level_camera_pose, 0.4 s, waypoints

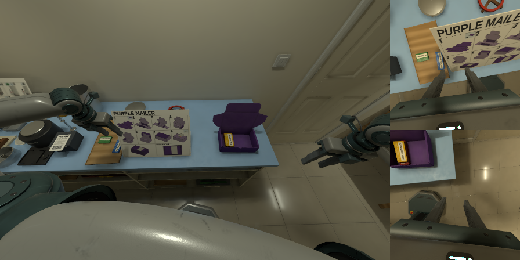R 501 527 211, 1 100 7, 98 0 -22, 56. L -414 544 373, 1 98 19, 100 -1 -2, 62. Base. Head 12 54. Camera 766, 0 81 59, 100 0 0
R625632303501600507598500478056 L396636343501598519600499498062 B500500500 E500500

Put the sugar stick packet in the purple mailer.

L375662350501589546600500497057 E499500
